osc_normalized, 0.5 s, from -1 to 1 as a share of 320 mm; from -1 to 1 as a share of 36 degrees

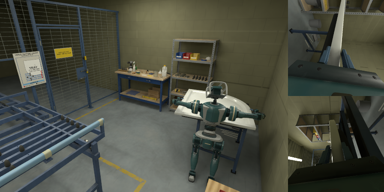R 651 -501 56, 85 52 -10, 1 -21 -98, 36. L 651 500 46, 85 -52 -10, -1 -21 98, 36. Base. Camera -1955 15 1141, 84 39 -37, 42 -91 0

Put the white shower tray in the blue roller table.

[0.003, 0.001, -0.058, -0.009, 0.046, 0.002, 0.99, 0.006, -0.001, -0.057, 0.018, 0.043, -0.005, 1.00, 0.000, 0.000, 0.000]
